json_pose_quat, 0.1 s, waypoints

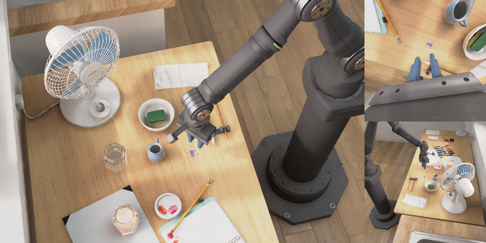R 536 124 118, -1 -1 -100, 64 -77 0, 24. Camera 729 806 1511, -11 -48 -87, -97 23 -1
{"arm": {"position": [0.536, 0.124, 0.118], "rotation": [0.002, 0.941, 0.338, -0.004], "gripper": 0.024}}

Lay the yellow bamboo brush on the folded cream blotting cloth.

{"arm": {"position": [0.558, 0.190, 0.115], "rotation": [0.000, 0.942, 0.336, -0.001]}}
